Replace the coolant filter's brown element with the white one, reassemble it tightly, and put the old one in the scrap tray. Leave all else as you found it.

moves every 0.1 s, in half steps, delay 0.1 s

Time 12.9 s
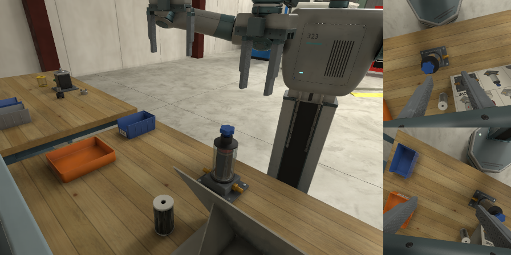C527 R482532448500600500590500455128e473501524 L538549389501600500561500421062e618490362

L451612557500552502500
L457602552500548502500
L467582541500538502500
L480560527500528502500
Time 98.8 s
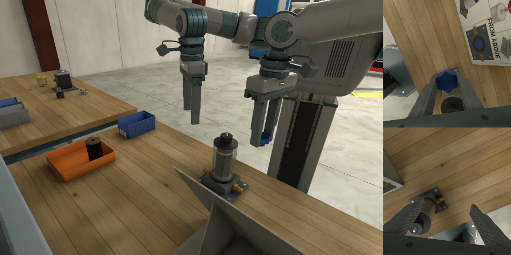C527 R495574415501600500478501598102e470498496 L543575378500600500420500440040e624489358

R379496561 L432508602500484500500
R383496561 L437506596500484500500
R398498553 L450506578500486502500
R419498540 L464504558500490502500
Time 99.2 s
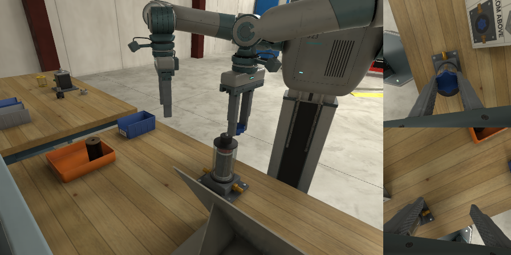C527 R475573425501600500478501598102e469504510 L532577395501600499426500432040e610490369

R451498525 L480500533
hold
hold
hold
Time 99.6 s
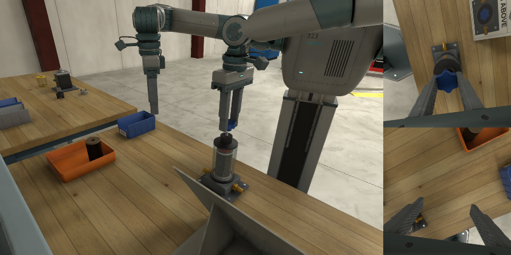C527 R468573428501600500478500598102e470505513 L529577399500600500428500431040e607490371

hold
L502506502
L502516502
L502522502
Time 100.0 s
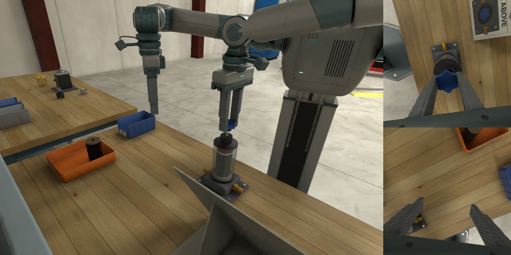C527 R468573428500600500478500598102e470505513 L529578399500600500428500431040e607491371

L502520500
L502514502
hold
L504502501
